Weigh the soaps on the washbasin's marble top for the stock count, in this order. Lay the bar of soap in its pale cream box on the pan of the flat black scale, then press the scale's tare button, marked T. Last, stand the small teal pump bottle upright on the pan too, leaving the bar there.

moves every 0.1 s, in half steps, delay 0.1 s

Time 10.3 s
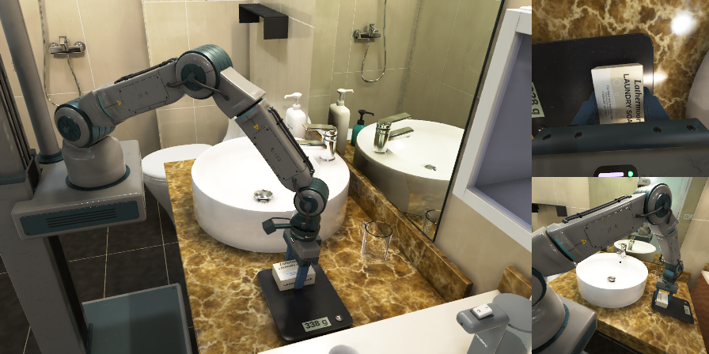C530 R517676433487599497472499596059e467555457

hold
hold
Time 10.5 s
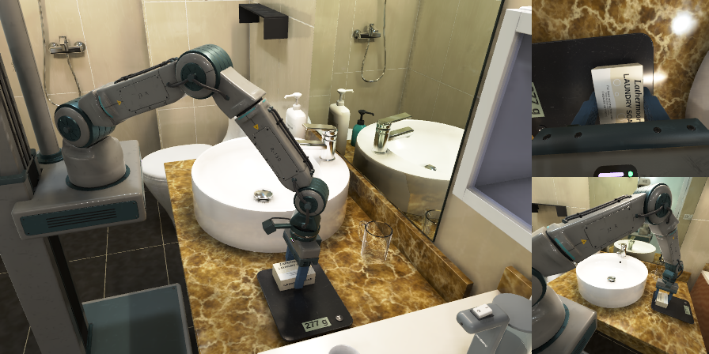C530 R517676433487599497472499596059e467555457

hold
R500500500500500500522
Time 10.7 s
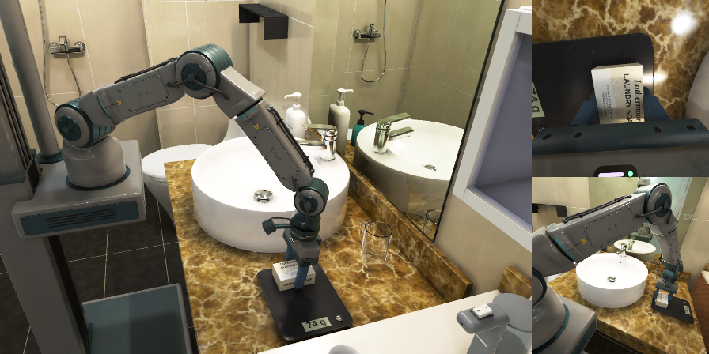C530 R517676433487599497472499596059e467555457

hold
hold
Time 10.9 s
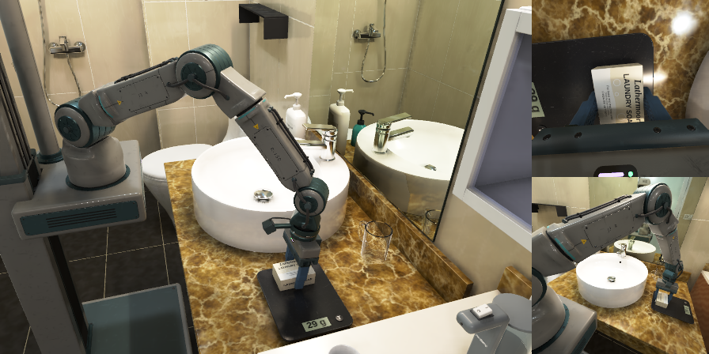C530 R517676433487599497472499596081e467555457

hold
R500494500
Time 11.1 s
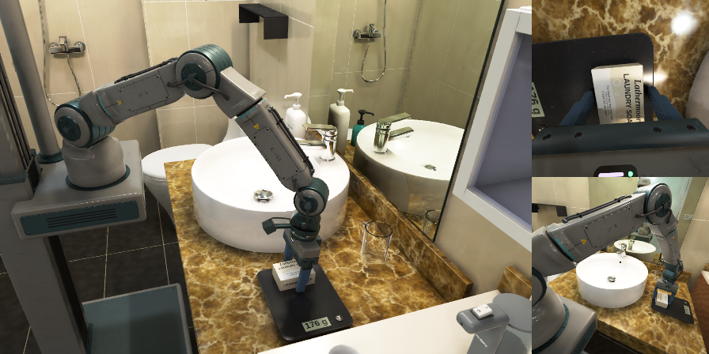C530 R517676433487599497472499596081e467555457

R500470500498500500500
R503446495500500498500
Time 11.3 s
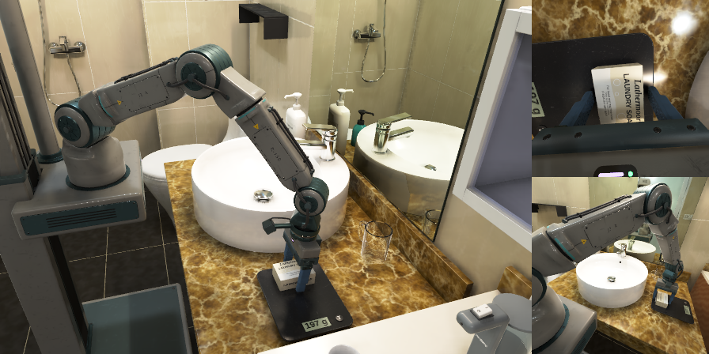C530 R517675433486599497472499596081e467553458

R522436476503500491500
R542444450503500485500
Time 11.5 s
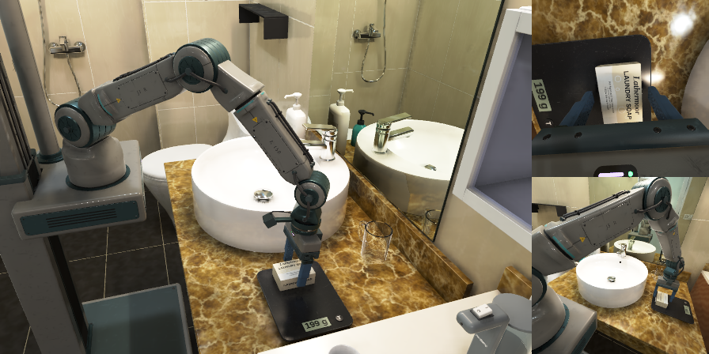C530 R518668432488599497471500596081e464549457

R558468429505500481500
R567492421508500476460
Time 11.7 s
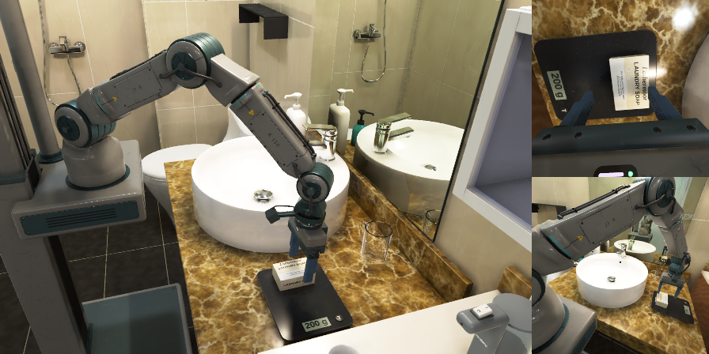C530 R523663425494600498471500596081e463550452

R569510419508500476460
R567518419506500477460
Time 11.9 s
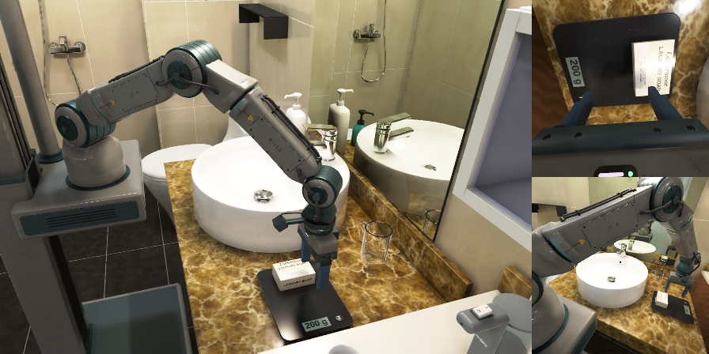C530 R531663417503600501472500596057e463556445

R557532433504500479460
R543544448503500483467
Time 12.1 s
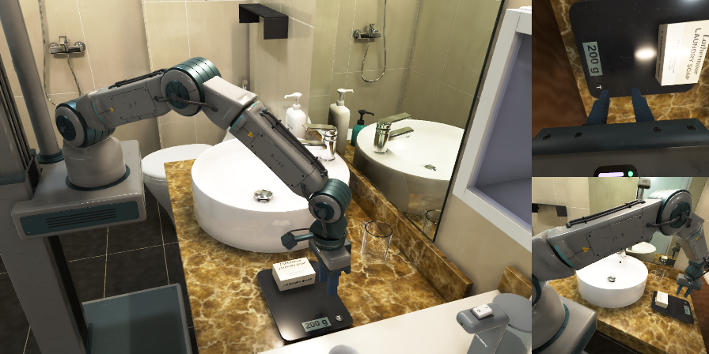C530 R538665408511599503472500596017e463565439

R527548471503500491500
R512544488
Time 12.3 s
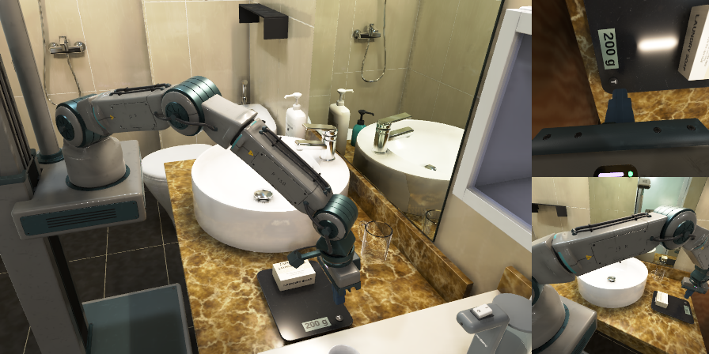C530 R542670403516599505472500596000e464572437

R504534497
R500526500
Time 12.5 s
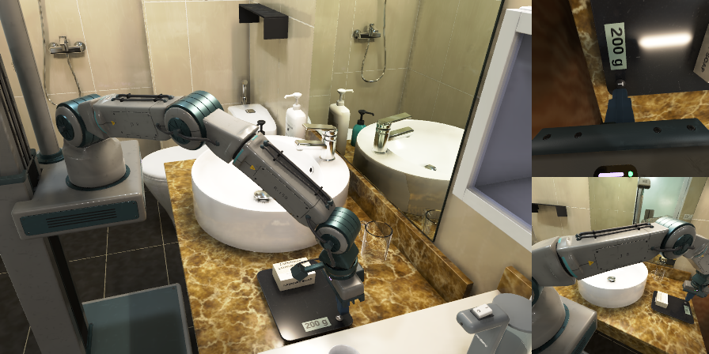C530 R543674403516599505472499596000e464576436

R500520500
R500514500
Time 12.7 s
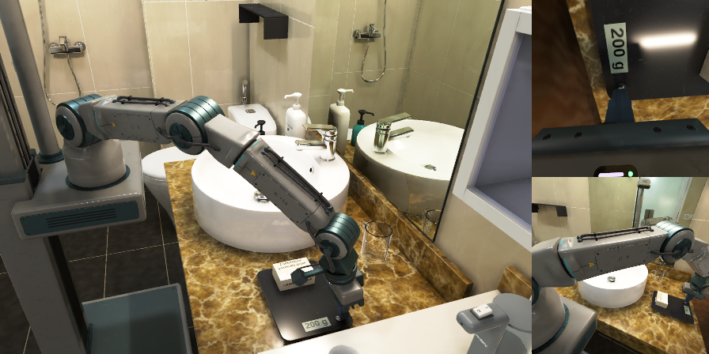C530 R543677403516599505472500596000e465577436

hold
hold
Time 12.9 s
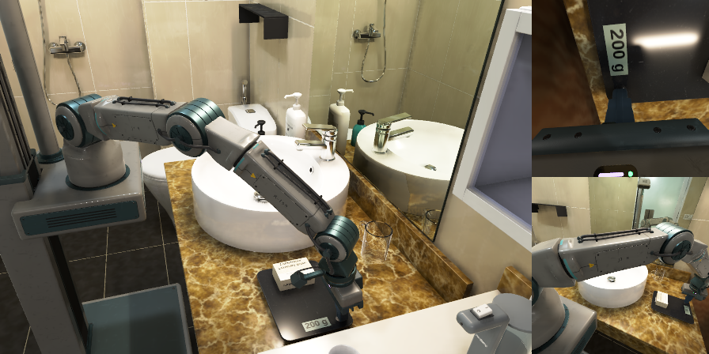C530 R543677403516599505472500596000e465577436

R500482502
R501454504
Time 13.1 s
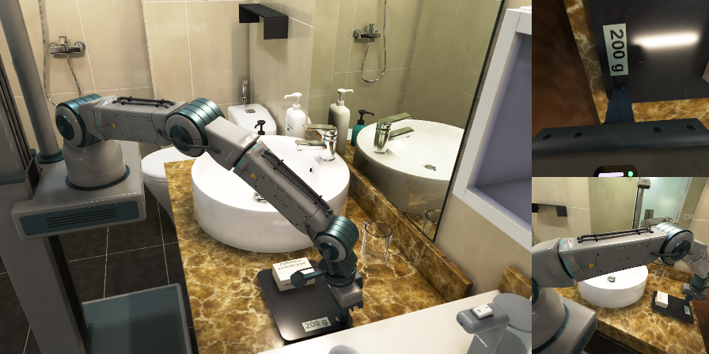C530 R543676403516599505472500596000e465576436

R498424511500498500500
R491406518500496500500
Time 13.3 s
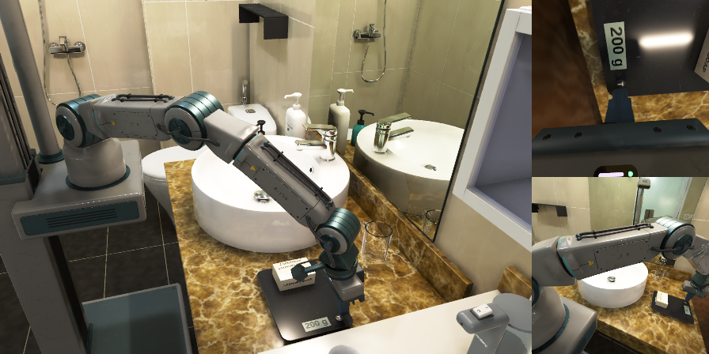C530 R543668403516599505471500596000e463570437

R484404533498492502500
R479408551499488506540
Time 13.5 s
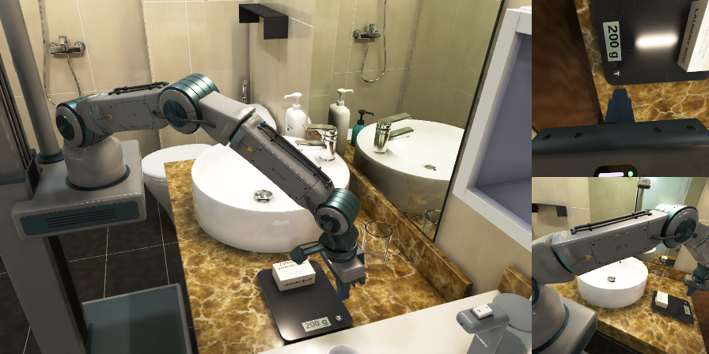C530 R541658406516599505469500595000e461560439

R472424570497482509540
R464440582496478511540
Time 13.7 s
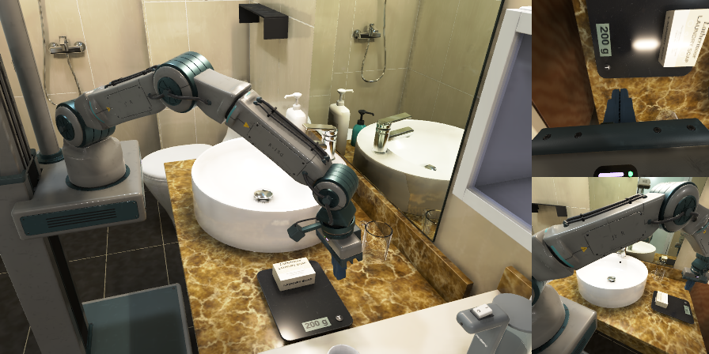C530 R538649414513599505463500593031e459551443

R460458593494474513533
R458472597494470513500
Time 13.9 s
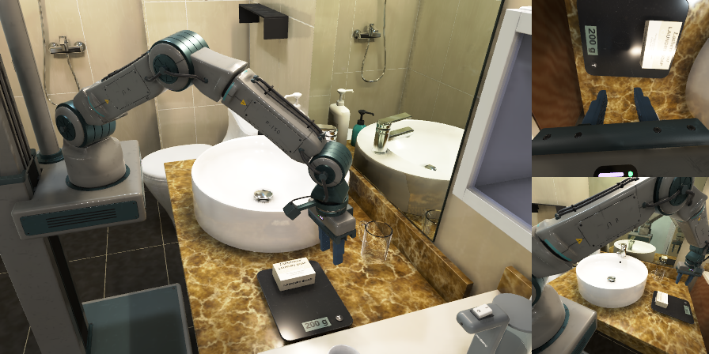C530 R534644423508600503454501589064e457543449

R457486599494468513500
R457492601492468514500
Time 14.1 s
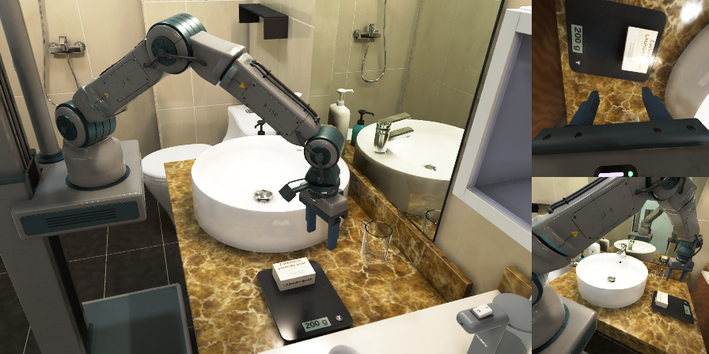C530 R529642434503600502444500583064e455537455

R457496601492468512500
R457496601490468512500
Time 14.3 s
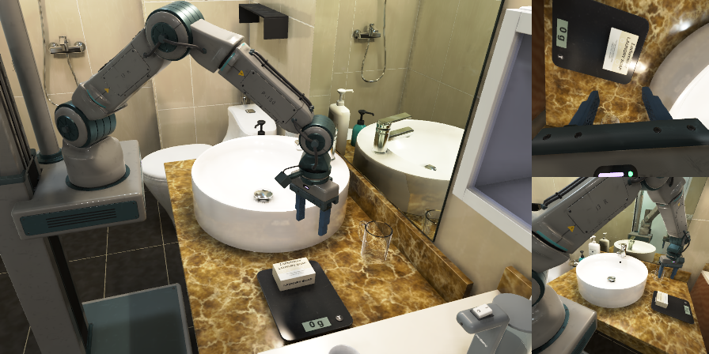C530 R524642445499600499434500575064e454533461

R457496599490468512500
R459496599490468510500
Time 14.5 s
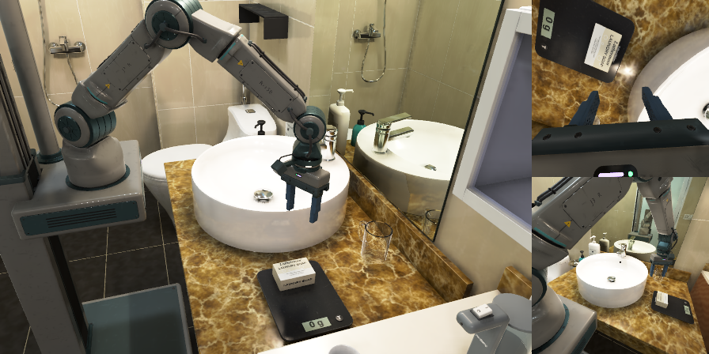C530 R519641456495600494425500567064e453529468

R459498599490470510500
R459496599488470510500
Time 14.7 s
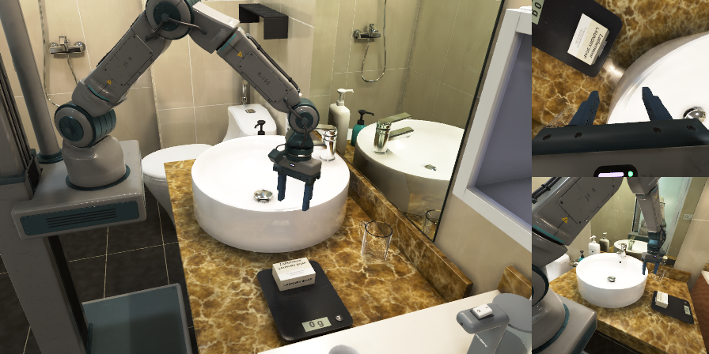C530 R515641467493599489418500558064e451526475

R461496600487468508500
R461496600487468506500
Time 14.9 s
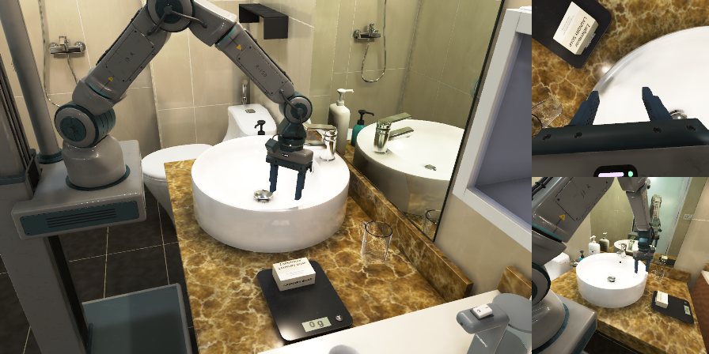C530 R511641477492598484412500547064e450524482

R463496600487468506500
R465496600487470506500
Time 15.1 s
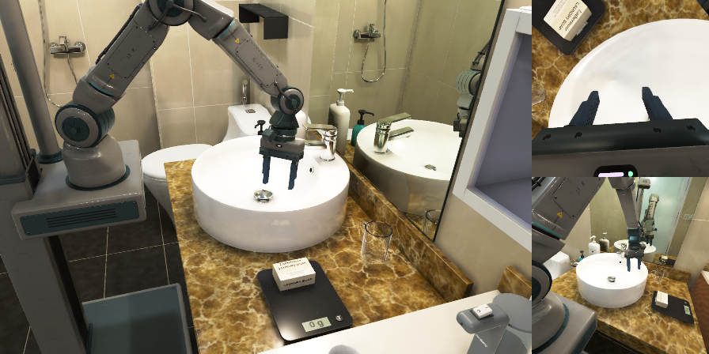C530 R506640488492597478407501536064e448522489

R467496599487470506500
R467496599487468504500
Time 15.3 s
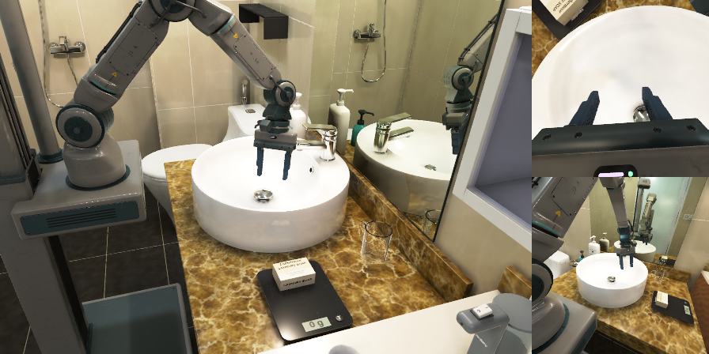C530 R503640499493596472403500525064e447522495

R469496601486468502500
R470496603486468502500
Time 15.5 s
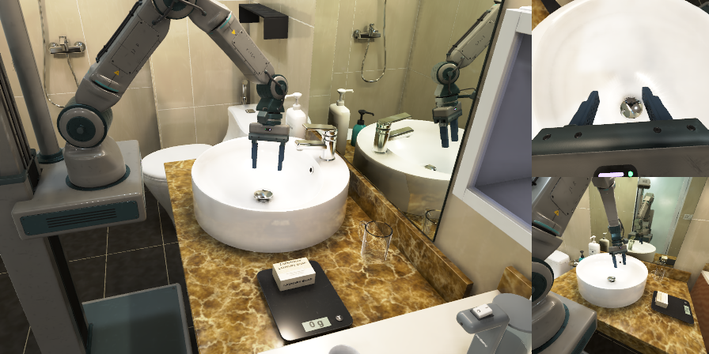C530 R499639510496594466401500513064e446522502

R472494603486468500500
R474494602486470500500
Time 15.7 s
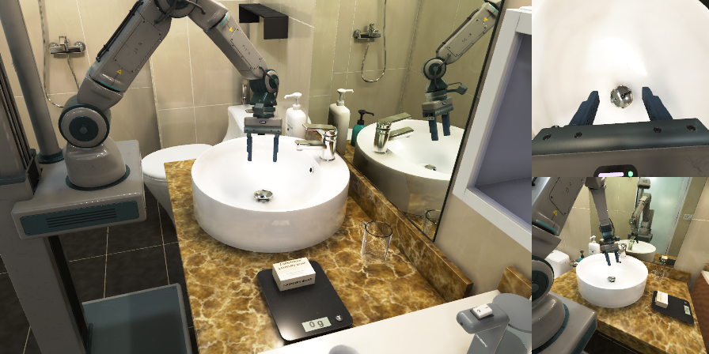C530 R496639521500592461400500501064e444522509

R476496604486470499500
R478496604486468499500
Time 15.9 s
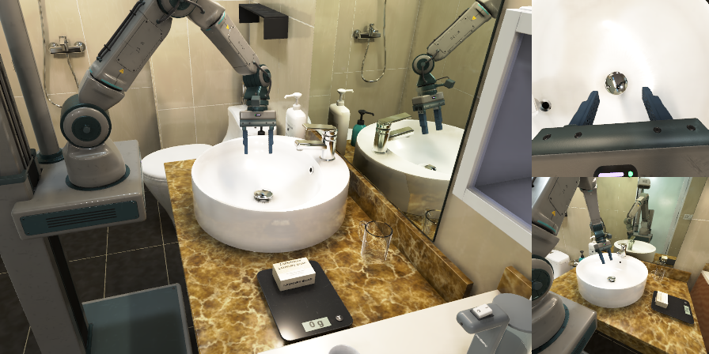C530 R494638532505590456401500489064e443524516

R478494604485468497500
R480494605485468497500
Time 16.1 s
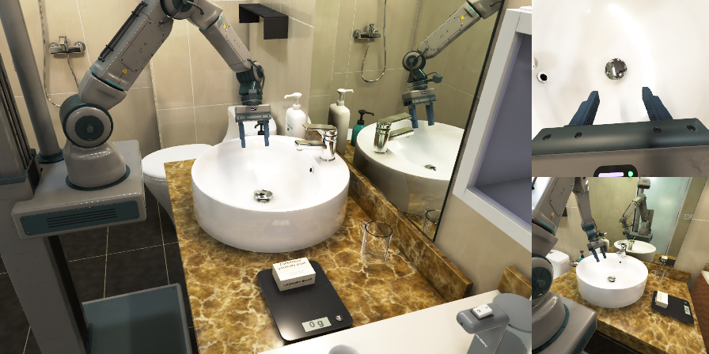C530 R491637543511587452403500477064e442526523

R481496607485468497500
R482496607487470494500
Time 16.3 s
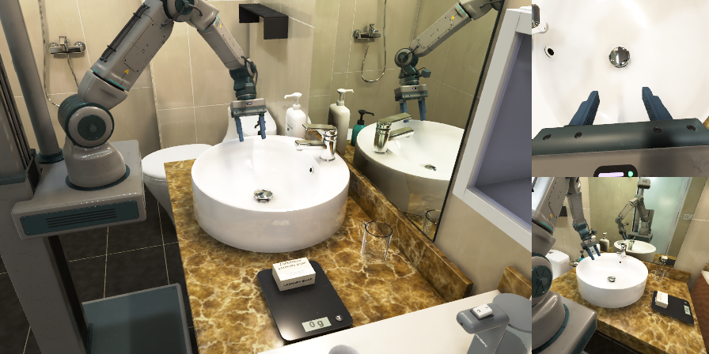C530 R489637555518584449406500466064e440529531

R484494606487470494500
R484494606487468494500
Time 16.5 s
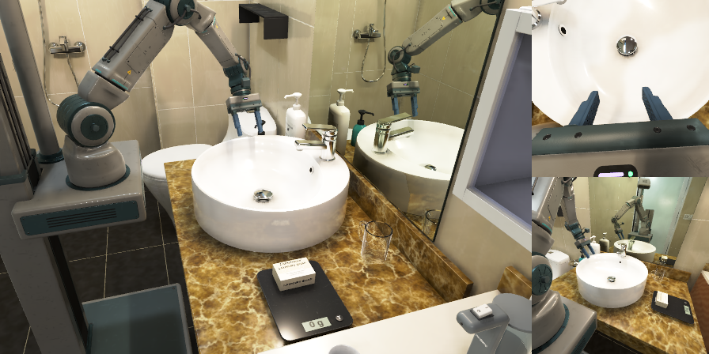C530 R487636566526581447411500455064e438533538

R486494606488468492500e482540560
R486494606490470492500
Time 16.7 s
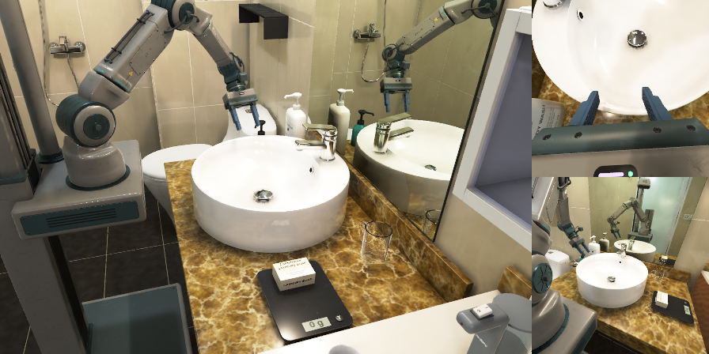C530 R486636578534578447417500445064e436537545

R487496608490472492500
R487498610490476492500
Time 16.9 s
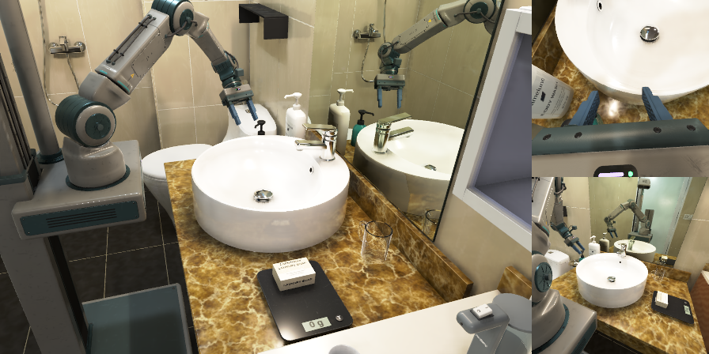C530 R484635590542575449423500436064e434542551

R487500610495480493500
R488504606497484494500
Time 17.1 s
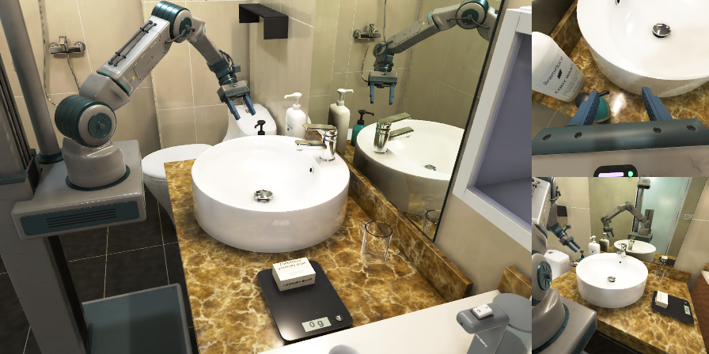C530 R483635602548572450428500431064e431549558

R491510595497490496500
R496518582
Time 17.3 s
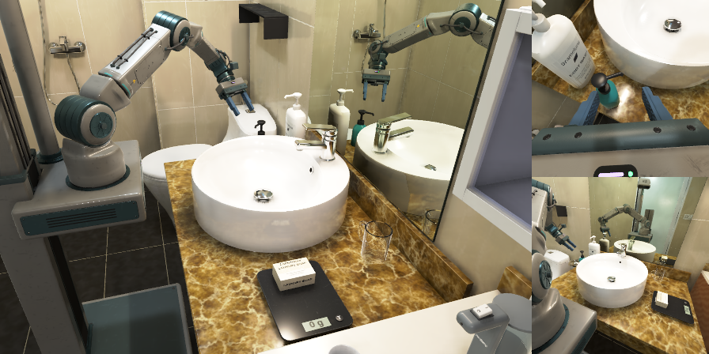C530 R482636613551571451431500428064e429558565

R505526552
R510528523
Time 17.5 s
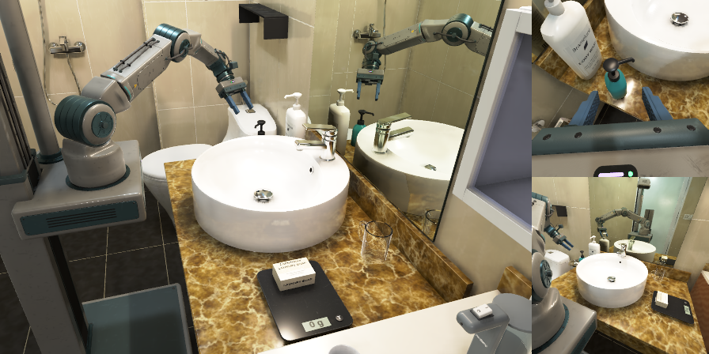C530 R482639619551571451431499428064e427567569

R509518506
hold
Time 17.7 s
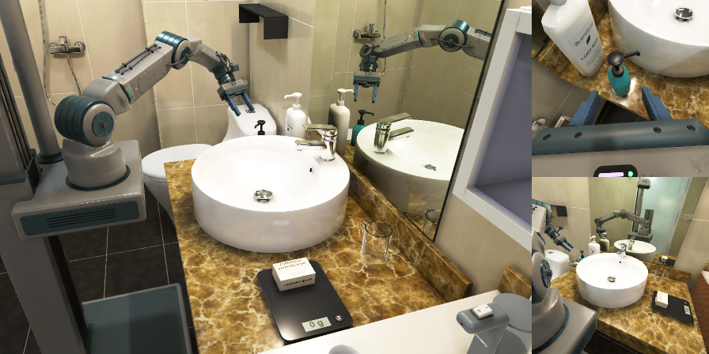C530 R483641620551571451431500428064e427570570

hold
hold
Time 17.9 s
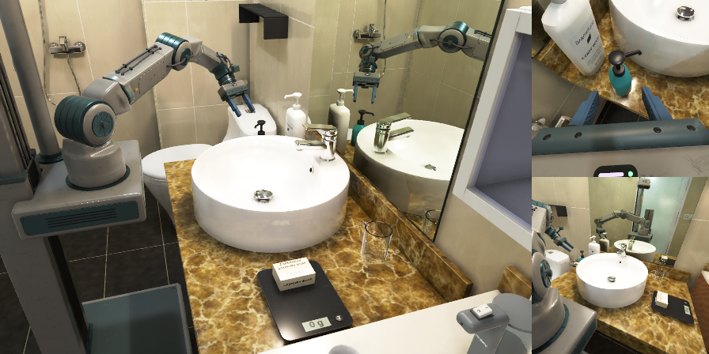C530 R483641620551571451431500428064e427570570

R516514485
R532530472
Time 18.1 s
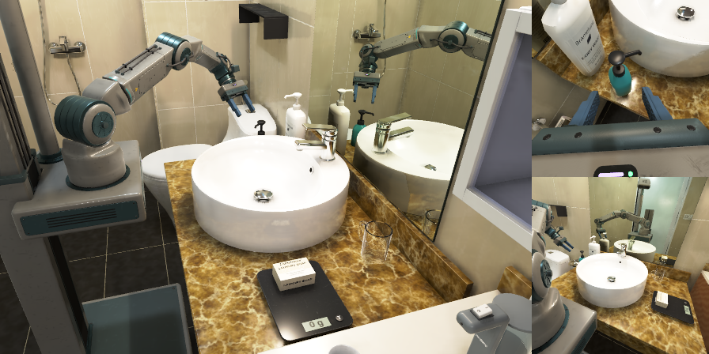C530 R484642619551571451431500428064e428570569

R546540463
R551546458
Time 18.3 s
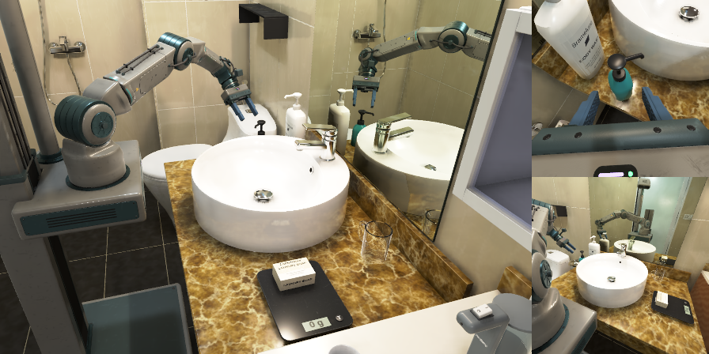C530 R489647615551571451431500428064e431570568

R548546459
R540540462
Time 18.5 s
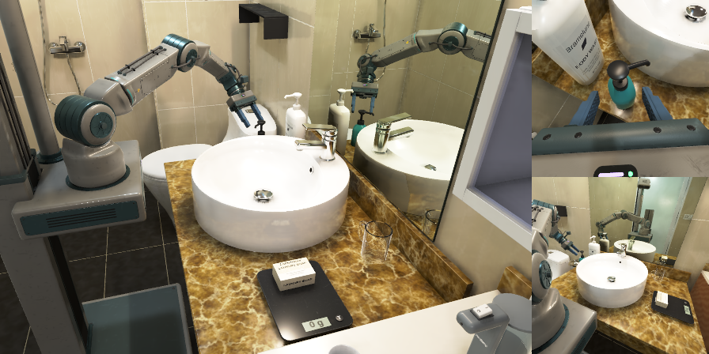C530 R494652611551571451431500428064e435571566

R530530472500498500500
R521522480
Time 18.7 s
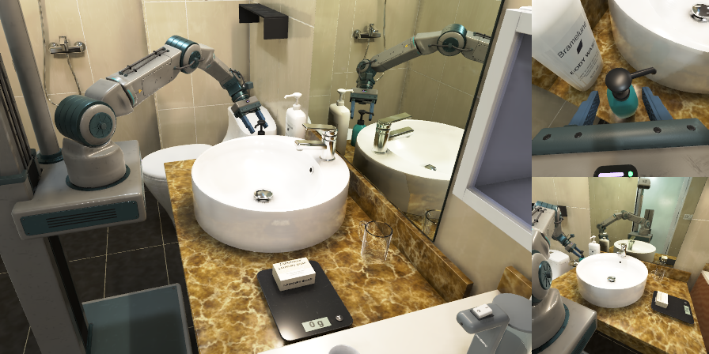C530 R498655607551571451431500427064e437571565

R510512490
hold
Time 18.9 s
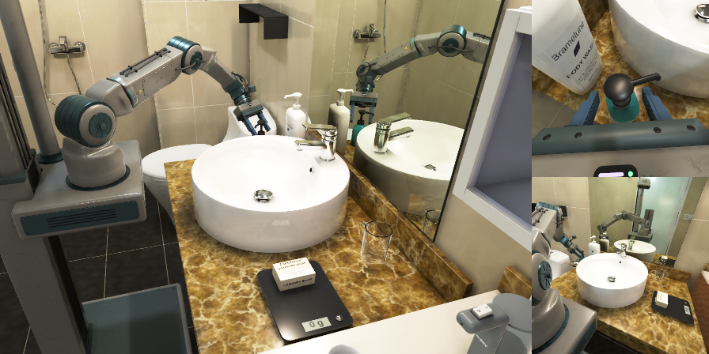C530 R499657606551571451431500427064e437572565

hold
R500498500500500500460
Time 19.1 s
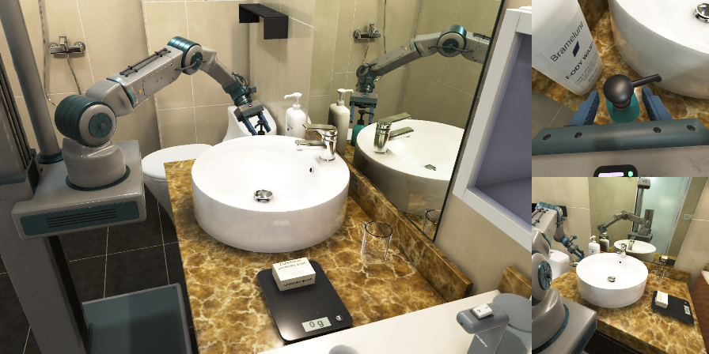C530 R499657606551571452431500427064e437572565

R500500500500500500460
R500500500500500500460
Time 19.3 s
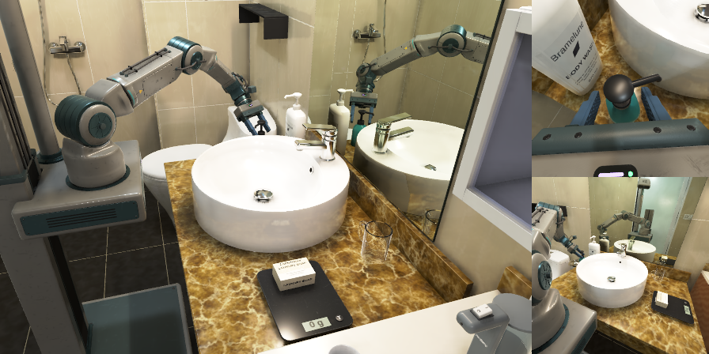C530 R499657606551571451431500427031e437572565

R500500500500500500469
R500496500
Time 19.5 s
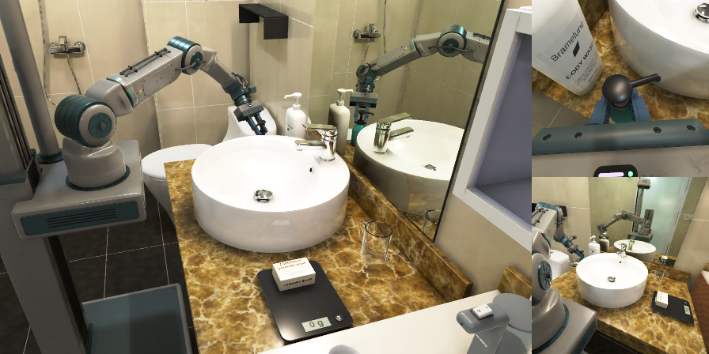C530 R499657606551571451431500427027e437572565

R500482500
R500462500
R500442498
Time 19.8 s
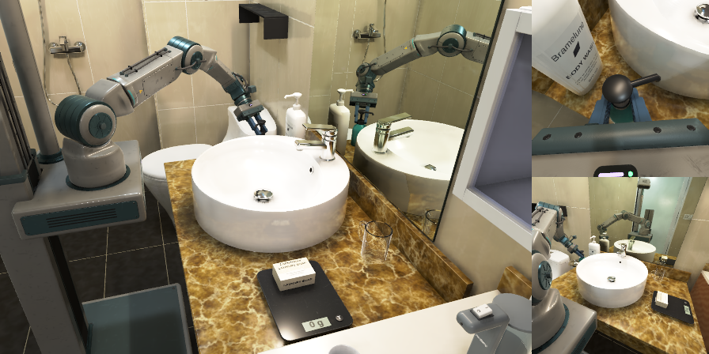C530 R499655606551571451431500427027e437569564

R500430498e501458484
R500422500
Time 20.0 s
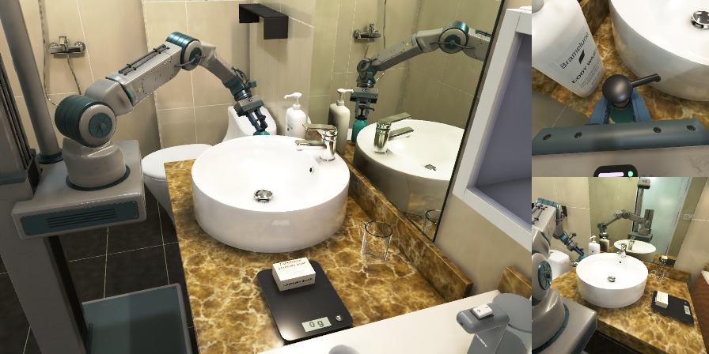C530 R499648606551571452432500427027e437565562

R500422498
R498432498
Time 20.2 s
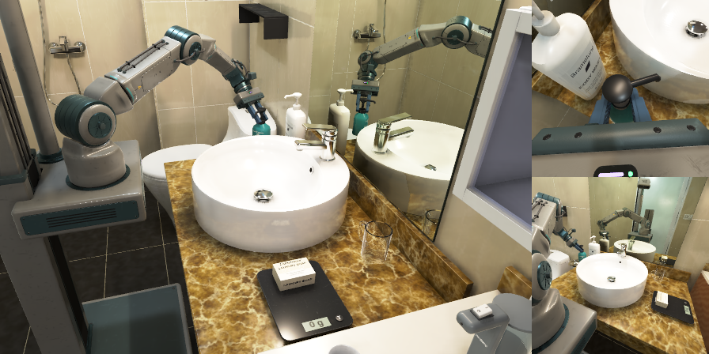C530 R499640606551571452431500427027e437560561

R498446500
R500470500
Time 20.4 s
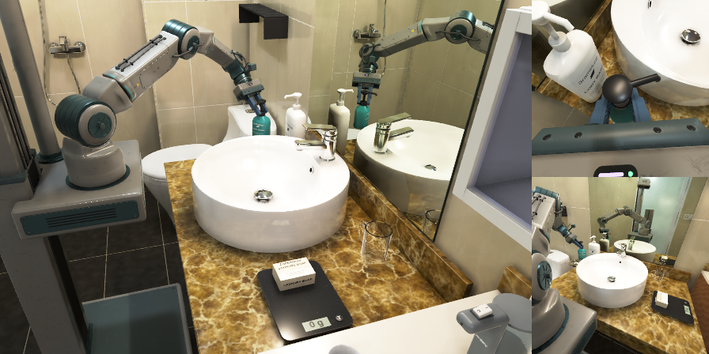C530 R499633606551571452431500427027e436557560

R500488500
hold
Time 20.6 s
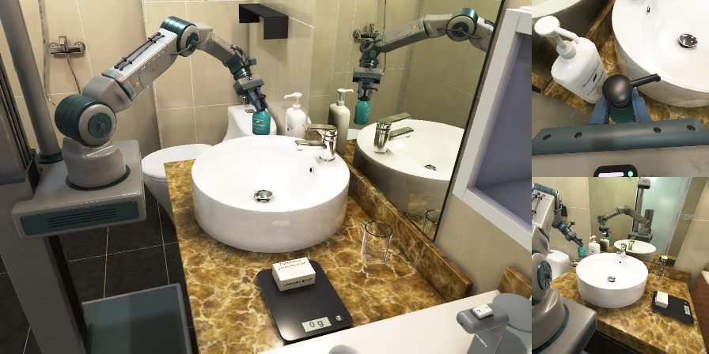C530 R499631606551571452432500427027e436556559

hold
R499476496
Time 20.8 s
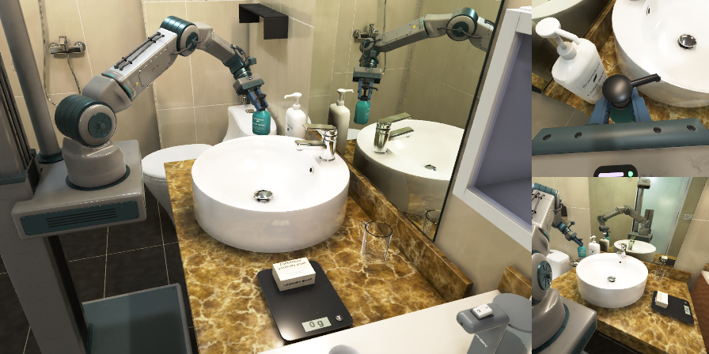C530 R499631606551571452431500427027e436556559

R500452490
R499434470500502500500
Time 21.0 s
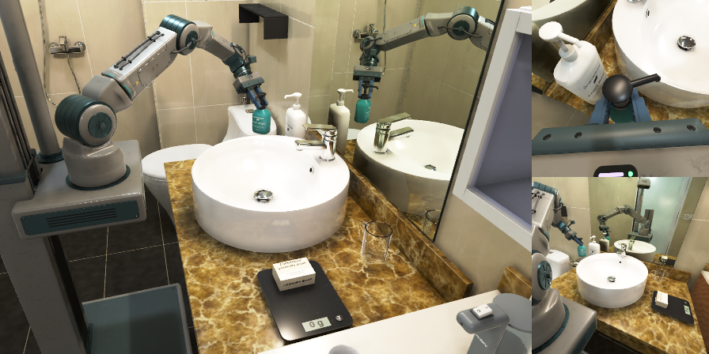C530 R499626605551571451431500427027e435553558

R499428449500506500500
R499436425500508500500
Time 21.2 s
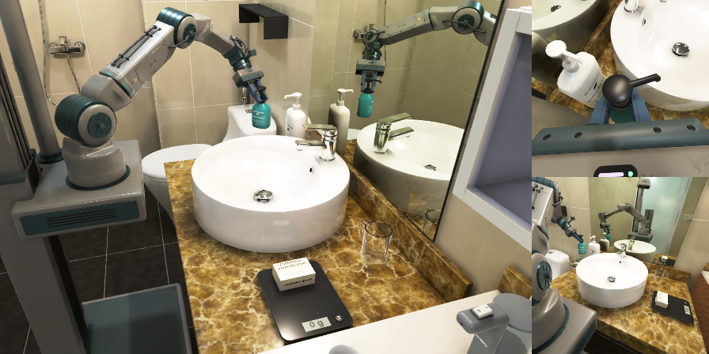C530 R499618600550571451430500428027e435546554

R498452407500510500500
R497470395500514500500
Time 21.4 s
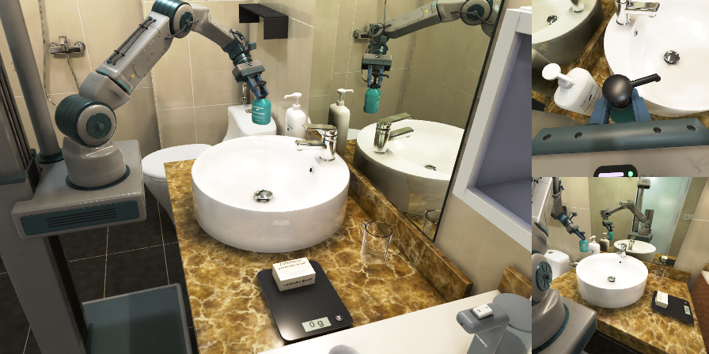C530 R499613590549571449428500431027e434537547

R497482393500518500500
R497492391500518500500
